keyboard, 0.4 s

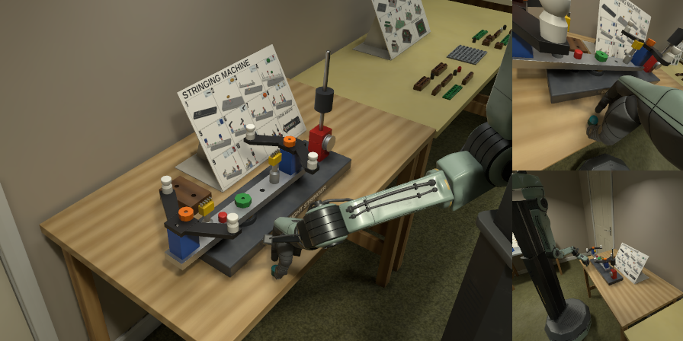R 53 860 810, -20 98 -3, -11 1 99, 19, tips 20 29 149, 20 83 150, 8 52 90, -13 48 80. Base. Camera 895, 0 59 81, 100 -1 0

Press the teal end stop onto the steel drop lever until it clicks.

> f6
